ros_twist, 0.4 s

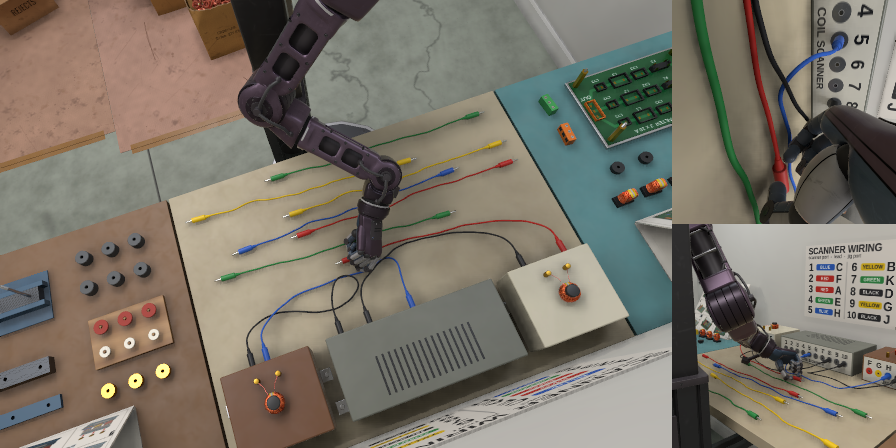R -16 -452 5, -68 -16 -72, 23 -97 0, 11, tips 14 23 90, 14 56 92, 5 37 62, -8 34 55, -17 33 50. Base. Camera -41 -739 965, 1 36 -93, 99 -14 -5

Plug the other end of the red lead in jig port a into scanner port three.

twist: {linear: {x: -0.001, y: 0.000, z: -0.008}, angular: {x: 0.00, y: 0.00, z: 0.00}}
gripper: {position: 0.009}
thumb: {thumb_x: 0.002, thumb_y: 0.009, thumb_z: -0.001}
index: {index_x: 0.001, index_y: -0.007, index_z: 0.000}
middle: {middle_x: 0.000, middle_y: 0.000, middle_z: 0.000}
ring: {ring_x: 0.000, ring_y: 0.000, ring_z: 0.000}
little: {little_x: 0.000, little_y: 0.000, little_z: 0.000}
cmd_vel: {linear: {x: 0.000, y: 0.000}, angular: {z: 0.000}}
